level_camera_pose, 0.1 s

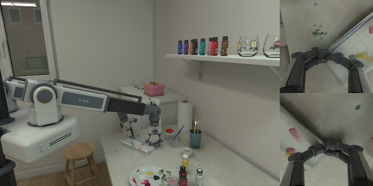R 81 631 1123, 0 100 0, 100 0 9, 0, tips 0 -9 129, 12 5 130, -12 5 130. L -75 629 1257, 30 94 14, 11 11 -99, 0, tips 0 7 128, 12 -3 129, -12 -4 129. Camera 639, -1 23 97, 100 3 0
R520658531500600500600500509000t500500500i500500500m500500500 L481657564530594514511511401000t500500500i500500500m500500500

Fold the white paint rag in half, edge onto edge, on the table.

R522658531500600500600500509028t500485502i500517501m500517501 L481657566530594514511511401028t500517502i500480502m500482501
